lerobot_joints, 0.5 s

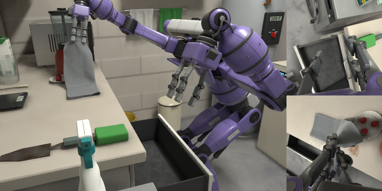R joints 146 59 -65 49 -74 103 -155, 756 -144 1153, 20 38 -90, 14 -92 -36, 2. L joints 13 90 72 107 85 -112 -76, 485 522 1048, 45 13 -88, 89 -3 45, 56. Torso joints 236. Camera 805 1123 1327, -28 -88 -38, -95 30 -2
{"right_j1.pos": 146.4, "right_j2.pos": 59.4, "right_j3.pos": -64.7, "right_j4.pos": 49.2, "right_j5.pos": -73.9, "right_j6.pos": 102.5, "right_j7.pos": -154.9, "right_grip.pos": 1, "left_j1.pos": 13.2, "left_j2.pos": 89.7, "left_j3.pos": 71.6, "left_j4.pos": 107.2, "left_j5.pos": 84.6, "left_j6.pos": -112.0, "left_j7.pos": -75.8, "left_grip.pos": 44, "t1.pos": 236.4}

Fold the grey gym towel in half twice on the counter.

{"right_j1.pos": 143.7, "right_j2.pos": 49.8, "right_j3.pos": -66.6, "right_j4.pos": 47.2, "right_j5.pos": -75.0, "right_j6.pos": 101.0, "right_j7.pos": -150.6, "right_grip.pos": 0, "left_j1.pos": 13.2, "left_j2.pos": 89.6, "left_j3.pos": 71.7, "left_j4.pos": 107.2, "left_j5.pos": 84.6, "left_j6.pos": -112.0, "left_j7.pos": -75.9, "left_grip.pos": 44, "t1.pos": 236.4}
